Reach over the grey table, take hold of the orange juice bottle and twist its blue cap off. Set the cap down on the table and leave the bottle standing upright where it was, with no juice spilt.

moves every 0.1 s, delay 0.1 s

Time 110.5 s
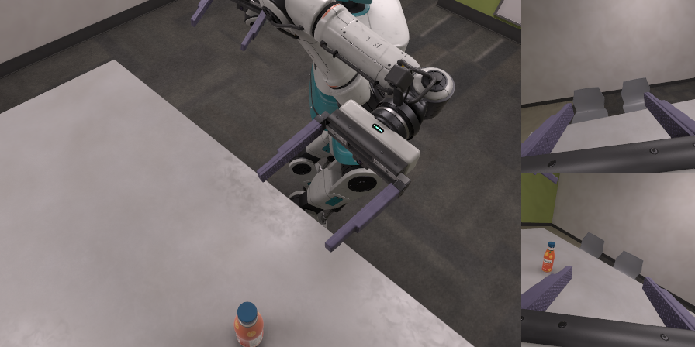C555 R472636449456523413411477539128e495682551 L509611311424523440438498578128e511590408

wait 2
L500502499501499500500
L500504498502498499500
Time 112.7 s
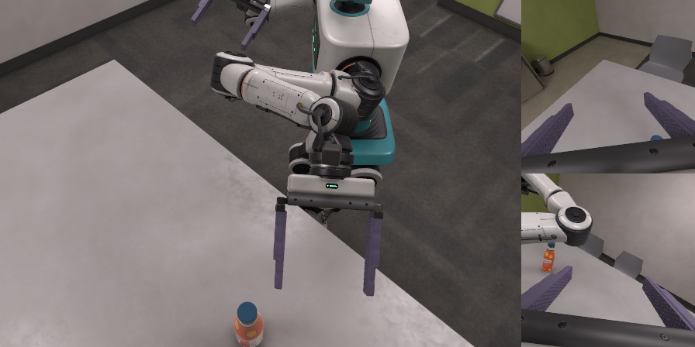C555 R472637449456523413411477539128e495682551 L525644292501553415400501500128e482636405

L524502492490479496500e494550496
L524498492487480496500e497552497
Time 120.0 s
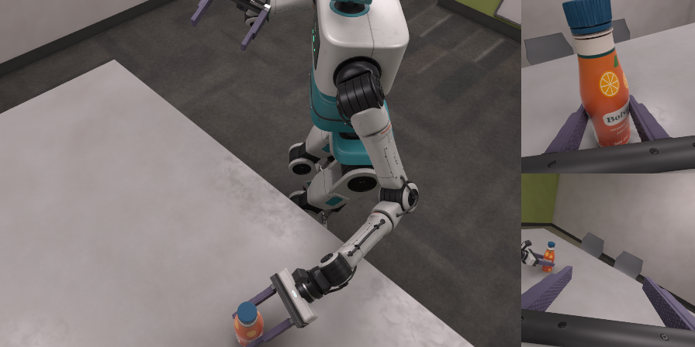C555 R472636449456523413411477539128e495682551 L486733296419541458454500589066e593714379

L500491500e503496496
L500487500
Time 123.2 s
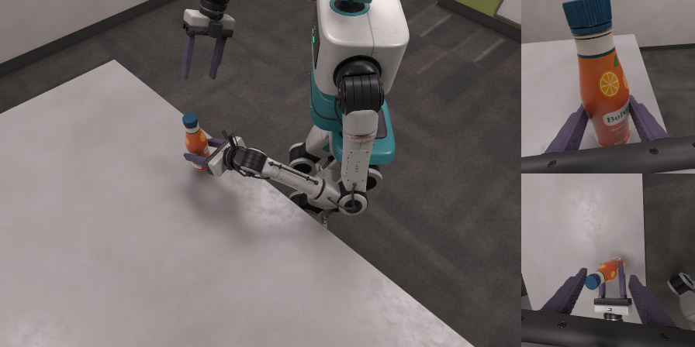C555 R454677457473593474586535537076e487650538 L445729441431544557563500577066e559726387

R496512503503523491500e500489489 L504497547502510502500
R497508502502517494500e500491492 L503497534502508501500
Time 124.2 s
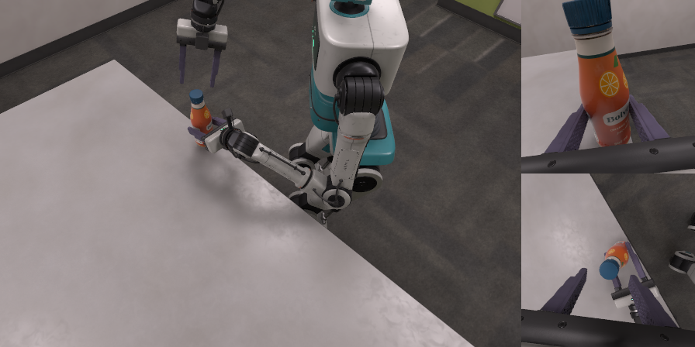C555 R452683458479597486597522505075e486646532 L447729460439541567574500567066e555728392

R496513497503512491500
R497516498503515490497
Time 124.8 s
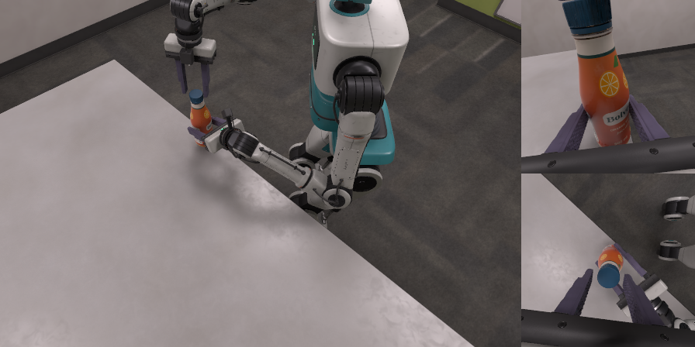C555 R450693457497600498597502477055e487645521 L446729460439541567574500567066e555727392

R500504501501505498500e500495495
R501501500500501499491
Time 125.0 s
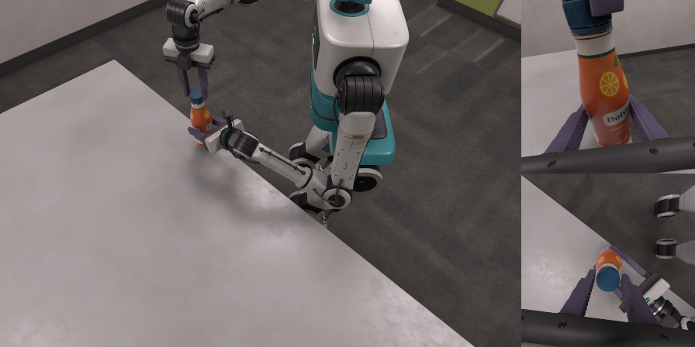C555 R450694457500600500596500471046e487644520 L447729460439541567574500567066e555727392

hold
R500500500500500500491
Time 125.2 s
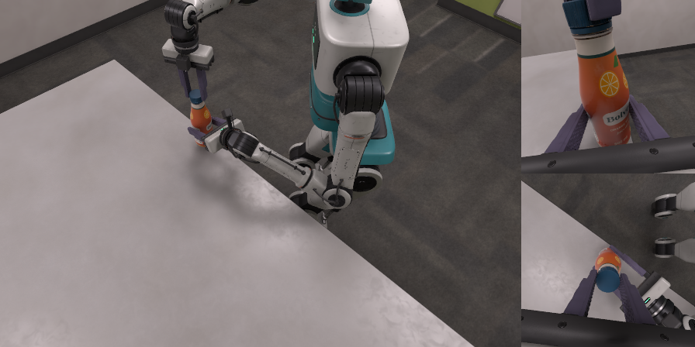C555 R450695457500600500596500471040e487644520 L447729460439541567574500567066e555727392

hold
R500499500500498500500
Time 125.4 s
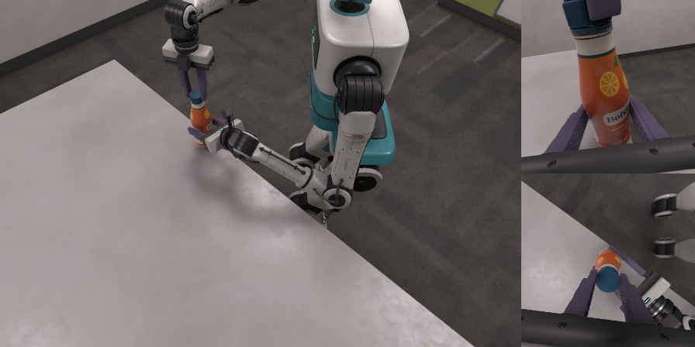C555 R450695457500600500596500471040e487644520 L447729460439541567574500567066e555727392

R500500500500486500500 L500498500501501501500
R501500500500472500500 L501498501501503501500
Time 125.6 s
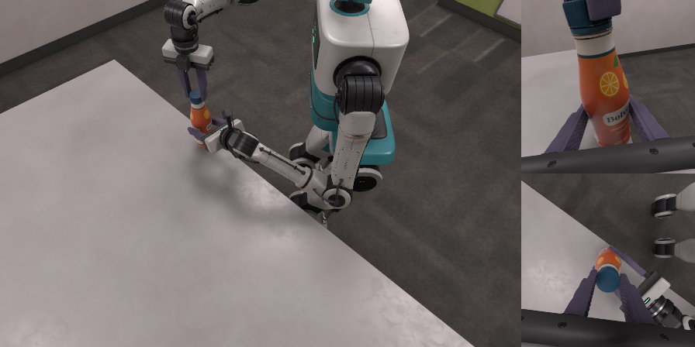C555 R450695457500600500596500473040e487644520 L446729460438541567574500568066e555727393

R501499500500457500500 L502498502501506500500
R501499500500448500500 L502498501501507500500
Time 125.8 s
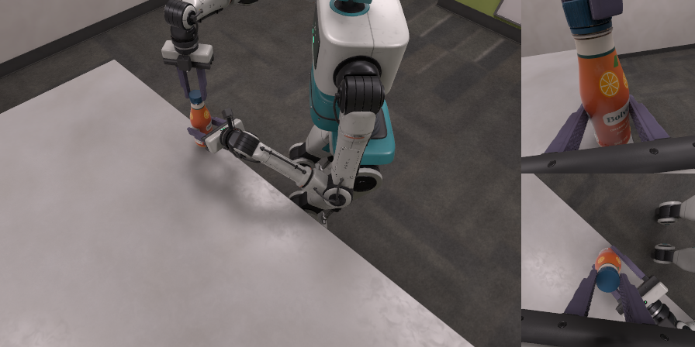C555 R450694457500600500600500496040e487643520 L446729460438541567574500568066e555727392

R501500500500446500500 L502499501500507500500
R501500500500448500500 L501499500500505500500
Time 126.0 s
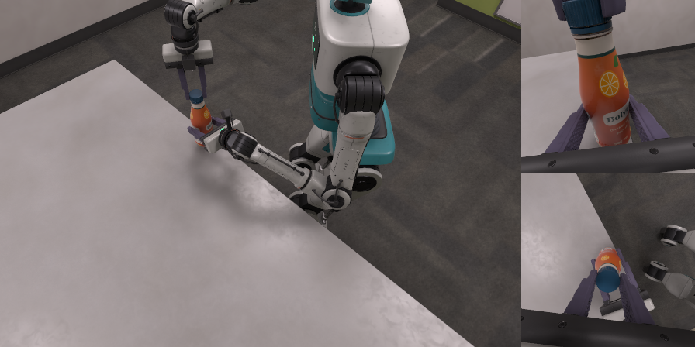C555 R450694457500600500593500536040e487643520 L447729460442541571577500564066e553726389

R501500500500449500500 L500499500500504500500
R501500500500448500500 L500499500500504500500
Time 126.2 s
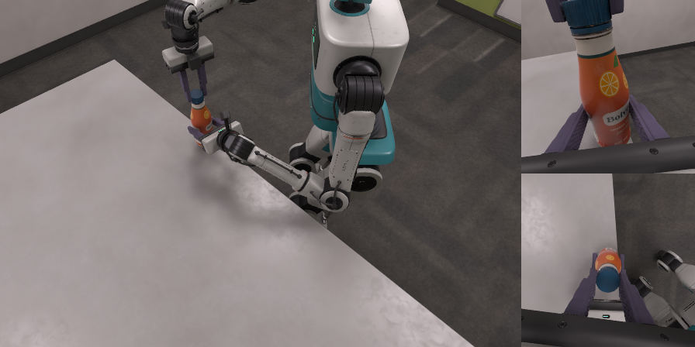C555 R450694457500600500573500568040e487643520 L447729461444541573579500561066e551725388

R501500500500448499500 L500499500500504500500
R501500501501449499500 L500499500500503499500
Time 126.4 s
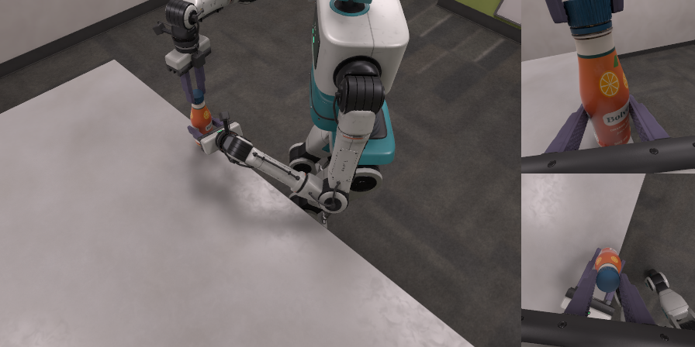C555 R450694457499600500541501591040e487643520 L447729461447540574581501558066e550725387

R501500501501449500500 L500498500500503500500
R501500501501448500500 L500499499500504500500
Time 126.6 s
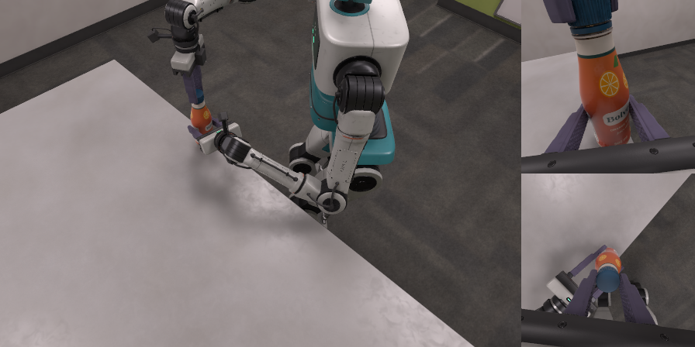C555 R450694457499600500504500600040e487643521 L447729461449540576583501556066e549725386

R501500501501448499500 L500499499500504499500
R500500501501449499500 L500499499500504499500
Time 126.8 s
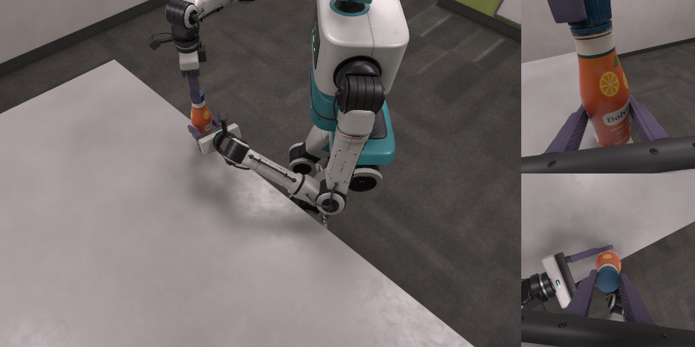C555 R450694457499600499466500594040e487642521 L447729461451540577585501553066e548724385

R501499501501449500500 L500498499501503499500
R501499501501448500500 L500498499501503499500
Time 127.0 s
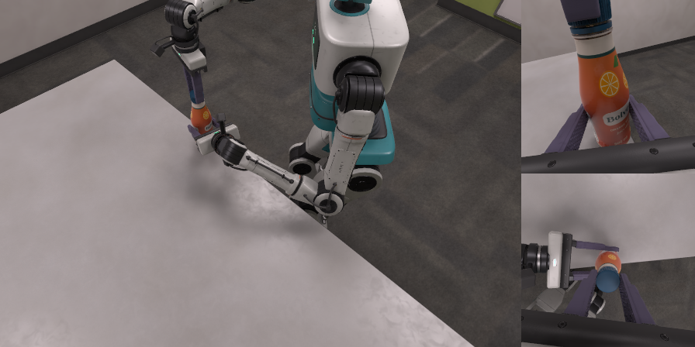C555 R450694457500600499433501574040e487642521 L447729461454541579586501550066e546724384

R501500502501448500500 L501499499501504499500
R500500502501449500500 L500499499501504499500
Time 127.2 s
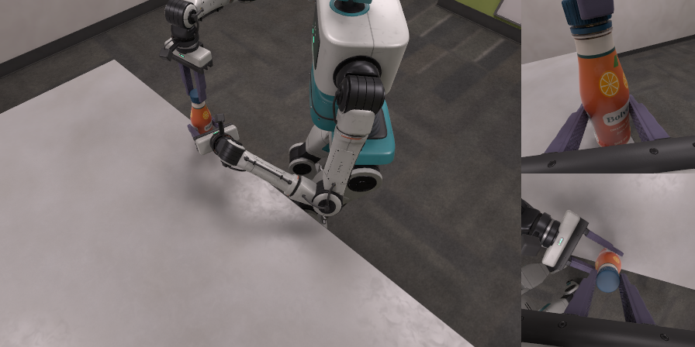C555 R450694457500600499410500543040e488642521 L447729461456541580588501548066e545723384

R500500502501449500500 L500499499501503499500
R500499502501448500500 L501498499501503499500
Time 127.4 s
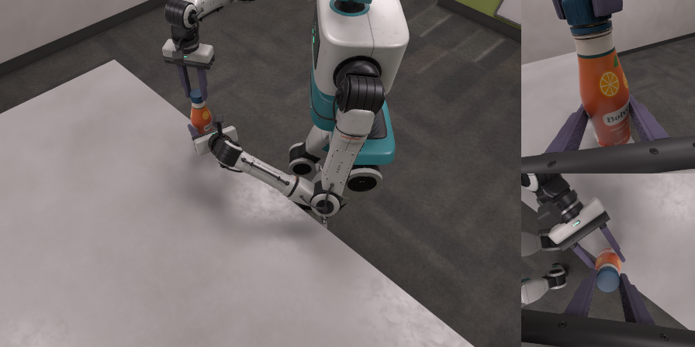C555 R450694457500600499400500506040e488642520 L447729461458541581589501545066e543723383

R500500501501448501500 L501498499501504499500
R499500501501449501500 L501498499501504500500
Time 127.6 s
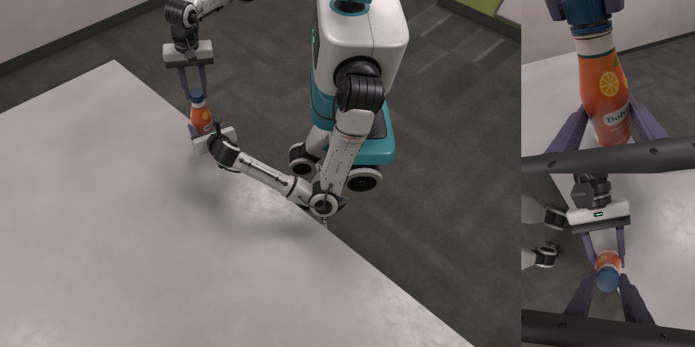C555 R450694457500600499406500467040e488642520 L448729461461541582590501543066e542722383

R499500501501449500500 L501499499501504500500
R499500502500449500500 L501498500501504500500
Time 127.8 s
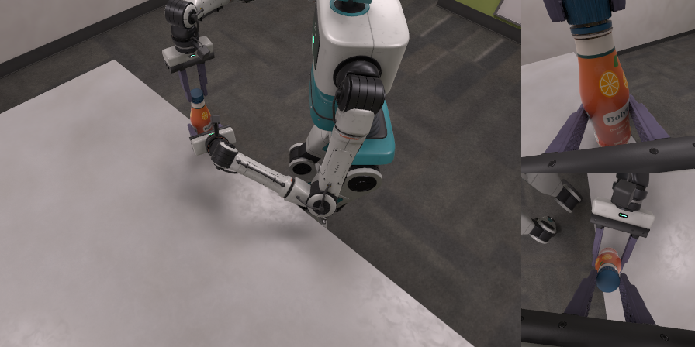C555 R450694457501600500425500434040e488642520 L448729461463541583592501540066e541722382

R499499502500449501500 L501498500501504500500
R500499501500449501500 L502498500501504500500
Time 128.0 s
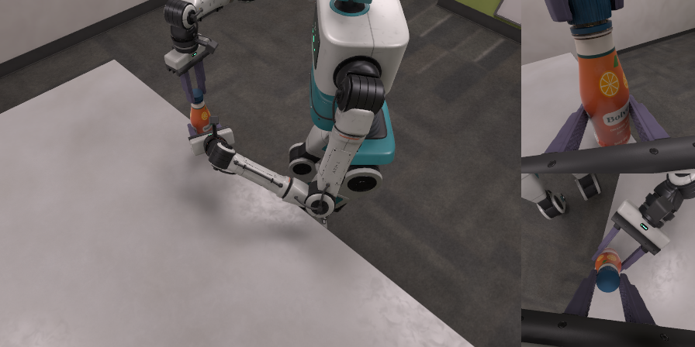C555 R450694457501600499456500410040e488642520 L448729461466542584593501537066e539721382

R500500500500448501500e499503498 L502499499501504500500
R499500500500448500500 L501499500501504500500
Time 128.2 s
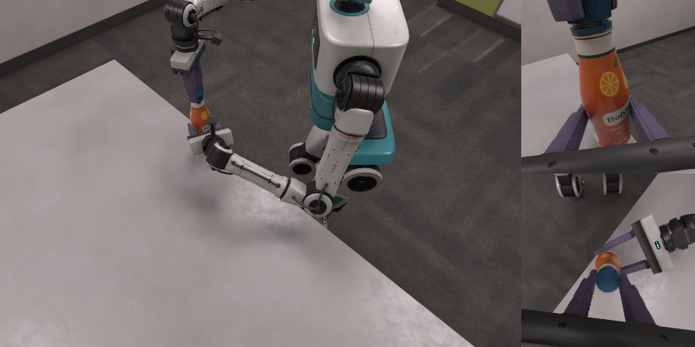C555 R450694457500600500493500400040e488642520 L448729461469542585594500534066e538721382

R499500500500449500500 L501498500501504500500
R500499500500450501500 L501498500501504501500
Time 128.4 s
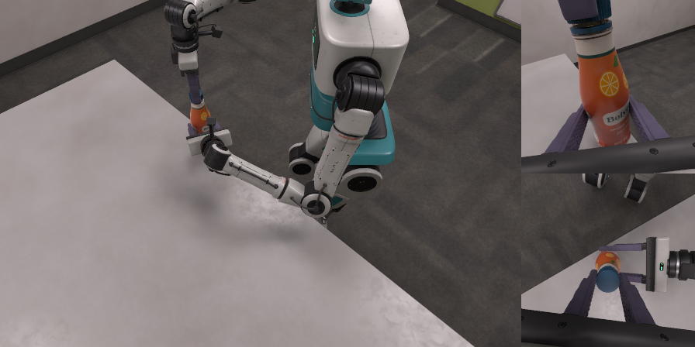C555 R450694457501600500531500405040e488642520 L448729461471542586595500532066e536721382

R501499500500456501500 L501498500501503501500
R500499500500465500500 L501498501501502500500
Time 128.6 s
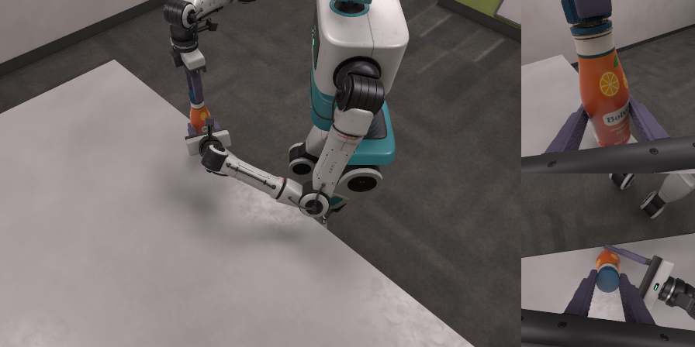C555 R450694457500600500563500423040e488642520 L448729461474541587596500529066e535720382

R500498500500480500500
R501496500
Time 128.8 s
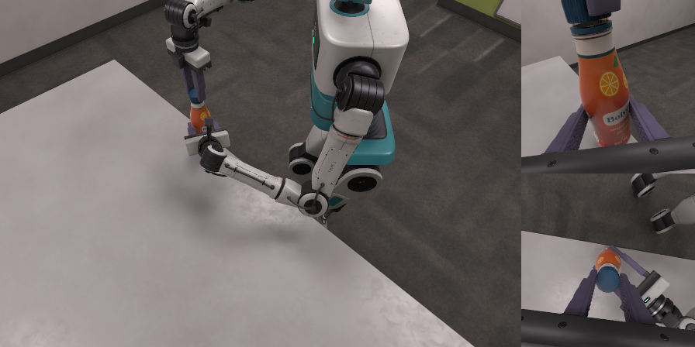C555 R450694457500600500579500439040e488642520 L448729462475541588596500528066e535720382

R501492500500500500500
R501489500500502499500
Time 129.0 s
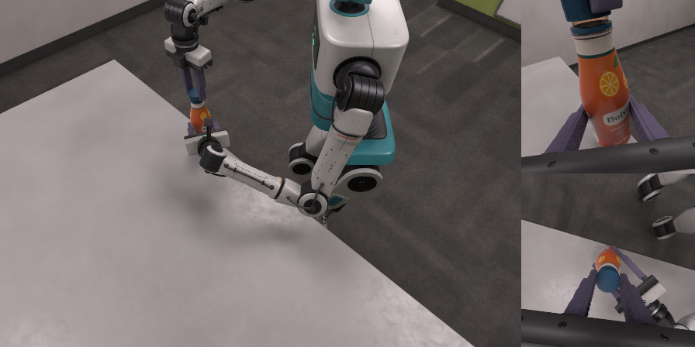C555 R450693457500600500580500440040e488641520 L448729462475541588596500528066e535720382

R501488499500503500500
R500488500500504500500
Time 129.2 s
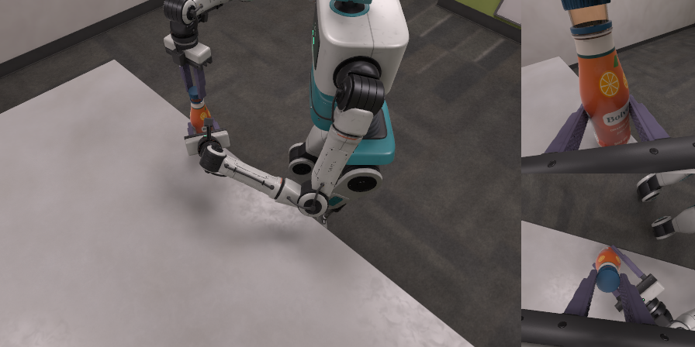C555 R450690457500600500579500439040e488640519 L448729462475541588596500528066e535720382

R500492500500503500500
R500497500
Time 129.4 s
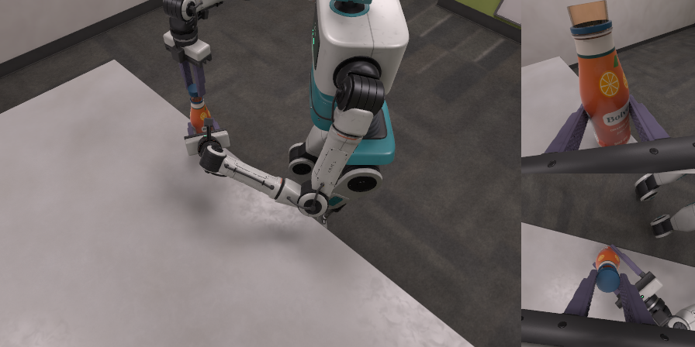C555 R450687457500600500577500437040e488638519 L448729462475541588596500528066e535720382

hold
hold
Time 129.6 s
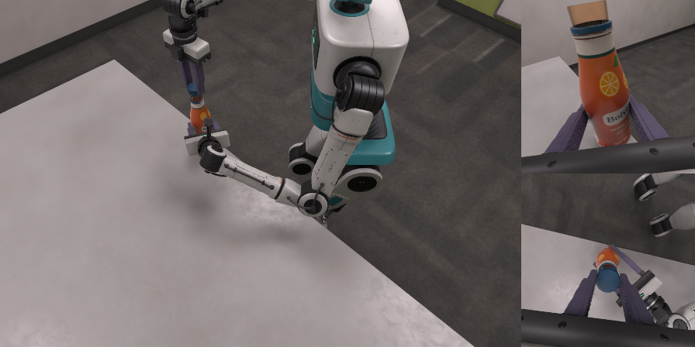C555 R450687457500600500577500437040e488638519 L448729462475541588596500528066e535720382

R495497502500501500500 L500499493499499500500
R489495505500503500500 L499500484498496499500
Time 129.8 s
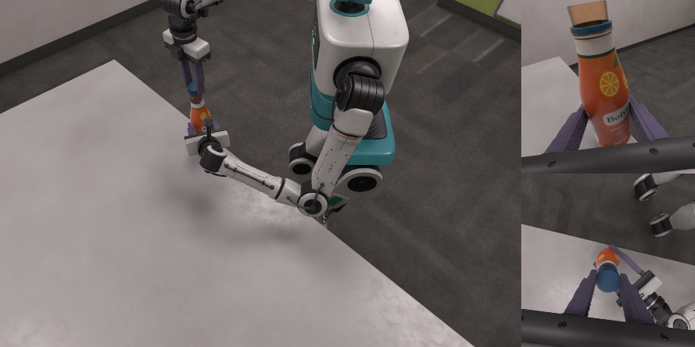C555 R450687457500600500577500436040e489638518 L448729461475541588596500528066e535720381

R484499507500504500500 L497500472498492498500
R481505507500505501500 L496500461497489497500
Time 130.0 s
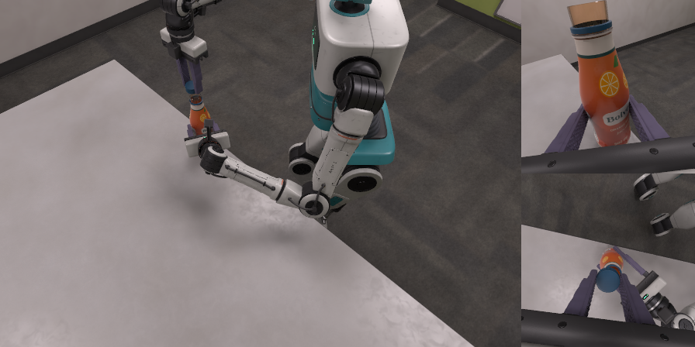C555 R447686458501600500575499434040e489637517 L448729457472543586595499532066e538720378

R483515506500506501500 L497500451496487497500
R489522504500506501500 L498500444496484497500
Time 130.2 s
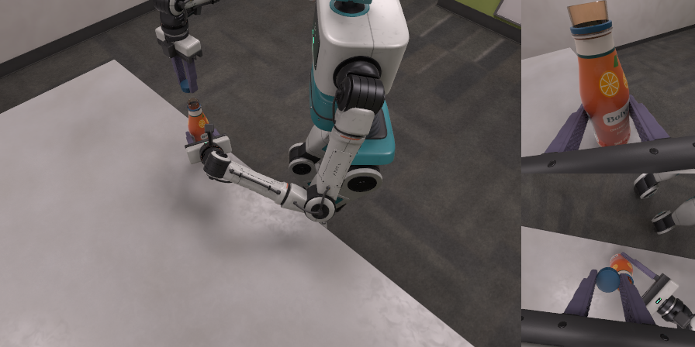C555 R443688460500600500573500431040e489639516 L447729447465546582591498541066e542718374

R493526503500506500500 L499500440496483497500
R495527503500506500500 L499500438496482497500
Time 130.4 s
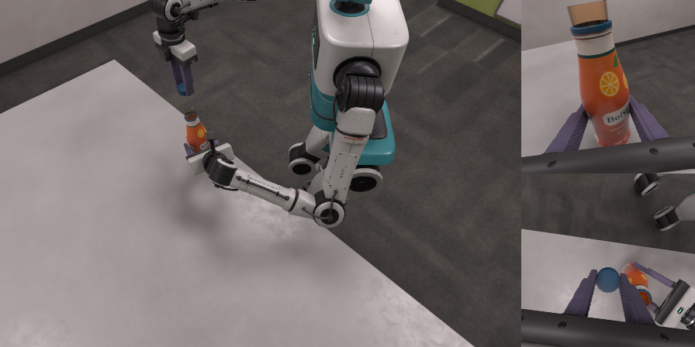C555 R441693461500600500570500428040e488642517 L447730435456549575585497552066e549716369

R496528501500505500500 L501500438496482497500
R498527501500505501500 L503500438497482497500e529494491
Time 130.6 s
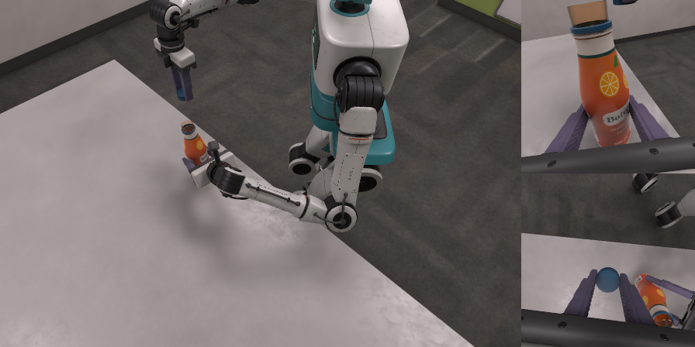C555 R439700461500600500566500425040e488645517 L447730421447552567577497563066e555714365

R499527501500506501500 L505500438497481498500e529495495
R498527501500506500500 L506500438497481499500
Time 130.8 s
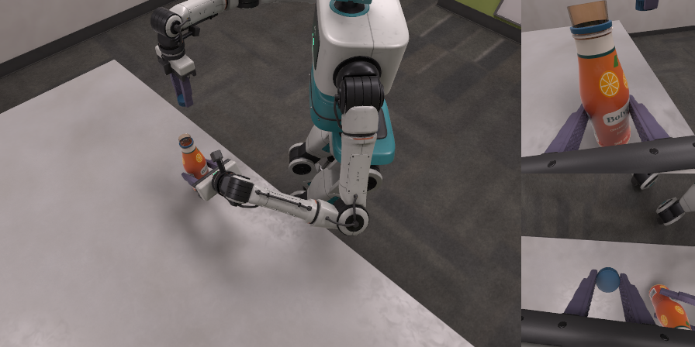C555 R439706461500600500563500422040e487648518 L447730408440555558568497573066e562713364

R499527500500506500500 L508500438498481499500
R499527500500505500500 L509500437498481499500
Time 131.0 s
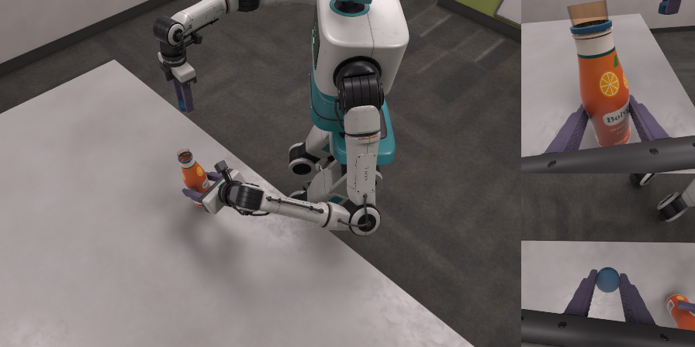C555 R439712462500600500559500420040e487651518 L449730394433556548557498582066e568712363

R500527501500505500500 L512500438498481500500
R499527500499506500500 L513499438498481501500
